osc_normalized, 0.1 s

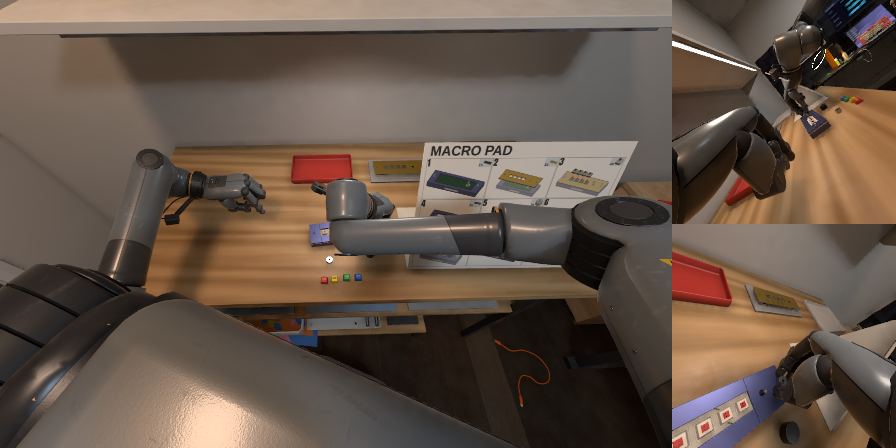R 496 88 42, 0 0 -100, 90 -44 0, 7, tips 16 35 124, 25 60 124, 6 58 124, -13 40 62. L 420 359 66, 25 -47 -85, -40 75 -53, 0, tips 23 -44 81, 23 -47 124, 6 -44 75, -13 -41 67. Head 22 56. Camera 116 27 596, 52 21 -83, 37 -93 0

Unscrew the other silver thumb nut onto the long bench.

[0.000, 0.000, 0.000, 0.000, 0.000, 0.169, 1.00, 0.001, 0.008, -0.002, 0.000, 0.000, 0.000, 0.000, -0.013, -0.006, 0.000, 0.000, -0.007, 0.000, 0.000, 0.000, 0.000, 0.000, 0.000, 1.00, 0.000, 0.000, 0.000, 0.000, 0.000, 0.000, 0.000, 0.000, 0.000, 0.000, 0.000, 0.000, 0.000, 0.000]
